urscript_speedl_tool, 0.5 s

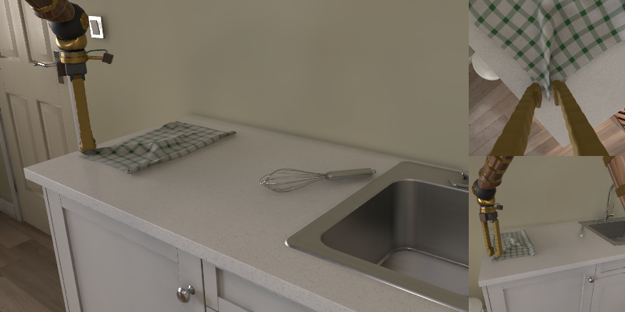R -426 421 1328, 0 100 1, 30 1 -95, 21. Camera 1377, -2 34 94, 100 5 0

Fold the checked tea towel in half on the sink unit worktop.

speedl(in_tool([0.066, -0.024, -0.187, 0.00, 0.01, -0.41]), a=5)
rq_move(145)
